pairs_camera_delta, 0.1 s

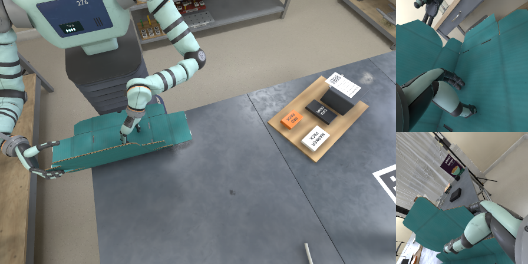R -410 74 592, 98 -15 9, 16 98 -9, 71, tips 12 -2 105, 18 81 105, 4 83 105. L -255 17 801, 2 48 88, 52 -76 40, 48, tips 12 -9 104, 18 -70 105, 4 -70 105. Base. Camera 1483, -2 -47 -88

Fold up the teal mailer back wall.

R: position x=+7 y=+23 z=-6 rotation rx=+5.9 ry=+0.2 rz=+1.5 grip=-1 thumb thumb_x=+0 thumb_y=+0 thumb_z=+0 index index_x=+0 index_y=-1 index_z=+0 middle middle_x=+0 middle_y=-2 middle_z=+0 | L: position x=+1 y=+2 z=+6 rotation rx=+0.5 ry=+0.1 rz=-0.2 grip=+2 thumb thumb_x=+1 thumb_y=+0 thumb_z=+0 index index_x=+0 index_y=+0 index_z=+0 middle middle_x=+0 middle_y=-3 middle_z=+1 | base forward=+0 left=+0 turn_left=+0.0
